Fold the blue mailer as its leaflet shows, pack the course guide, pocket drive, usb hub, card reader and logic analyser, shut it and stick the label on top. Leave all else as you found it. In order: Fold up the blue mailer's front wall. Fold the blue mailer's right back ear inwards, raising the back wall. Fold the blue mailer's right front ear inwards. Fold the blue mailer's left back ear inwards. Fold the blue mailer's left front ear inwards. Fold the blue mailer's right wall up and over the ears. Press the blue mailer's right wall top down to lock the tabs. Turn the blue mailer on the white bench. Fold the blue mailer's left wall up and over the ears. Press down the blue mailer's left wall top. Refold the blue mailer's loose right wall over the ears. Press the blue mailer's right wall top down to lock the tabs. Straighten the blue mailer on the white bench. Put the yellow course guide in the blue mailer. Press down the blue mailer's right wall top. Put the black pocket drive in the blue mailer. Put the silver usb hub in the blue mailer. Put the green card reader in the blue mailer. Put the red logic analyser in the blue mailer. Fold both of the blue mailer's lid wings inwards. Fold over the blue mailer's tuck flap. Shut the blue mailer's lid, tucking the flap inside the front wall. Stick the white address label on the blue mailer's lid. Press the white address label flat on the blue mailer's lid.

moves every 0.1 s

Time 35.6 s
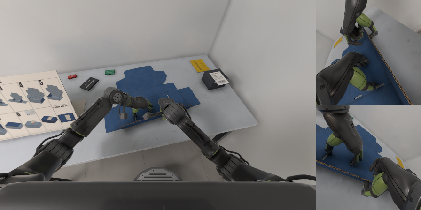C554 R504640339499600509483491598022t517522606i517573608m506544575r491540566l479539559e566621266 L476648341501600501406501465069t516495625i521410625m504411625r488410622l472408608e408609276 E500555

Lt500501500
R500500500t500502501 Lm501499501
hold
R501500500500500500500
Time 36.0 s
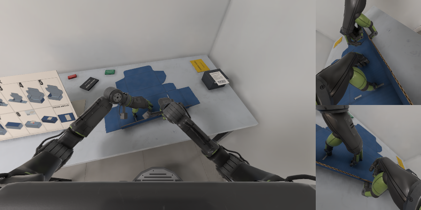C554 R504640339499600509483491598022t516521607i517573608m506544575r491540566l479539559e565621267 L476648341501600501406501465069t516495625i521410625m504411625r488410622l472408608e408609276 E500555

R501501500 Lt499501500
hold
Lt499507499i500494500m501492501r500494500l500495498
R503503495503500501500t501503499 Lt499520497i500484499m501478500r500487500l500488494
